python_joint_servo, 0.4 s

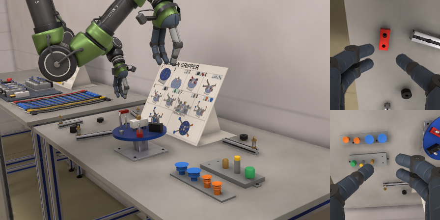R joints 10 4 132 -39 -111 -137, 426 -344 347, 0 0 -100, -26 96 0, 30, tips 0 -24 146, 12 23 147, -12 23 147. L joints 40 17 69 36 -103 66, 471 462 91, 0 0 -100, 22 -97 0, 30, tips 0 24 145, 12 -23 146, -12 -23 147. Torso joints 833. Base. Camera 55 -1403 490, 31 92 -25, 94 -33 -5
right.servo_j([0.171, 0.066, 2.298, -0.672, -1.933, -2.394])
right.gripper.move(0.030)
right.move_thumb(0.000, -0.024, 0.146)
right.move_index(0.012, 0.023, 0.147)
right.move_middle(-0.012, 0.023, 0.147)
left.servo_j([0.691, 0.298, 1.200, 0.629, -1.804, 1.160])
left.gripper.move(0.030)
left.move_thumb(0.000, 0.024, 0.145)
left.move_index(0.012, -0.023, 0.146)
left.move_middle(-0.012, -0.023, 0.147)
torso.move(0.833)
base.move(0.000, 0.000, 0.000)

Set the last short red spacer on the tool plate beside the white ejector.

right.move_thumb(0.000, -0.024, 0.145)
left.servo_j([0.693, 0.311, 1.138, 0.622, -1.765, 1.129])
